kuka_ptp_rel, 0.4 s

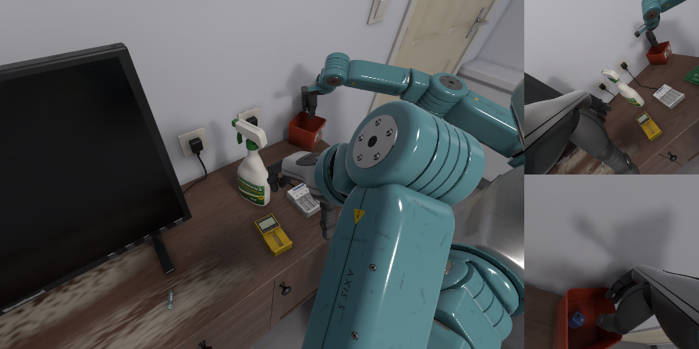R joints 120 -4 -92 41 -114 83 -111, 737 -38 128, 0 0 -100, 92 -40 0, 32, tips 15 23 124, 21 70 125, 4 70 125. L joints 45 102 34 127 114 -101 43, 353 351 291, 0 0 -100, -100 0 0, 96, tips 15 12 123, 21 -106 124, 4 -106 125. Torso joints 130. Camera 200 532 610, 57 -39 -73, -56 -83 0

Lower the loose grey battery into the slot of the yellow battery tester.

R: PTP_REL {A1 1.00, A2 -0.67, A3 0.42, A4 -1.50, A5 0.52, A6 0.56, A7 -1.20}
R: GRIP(32.3)
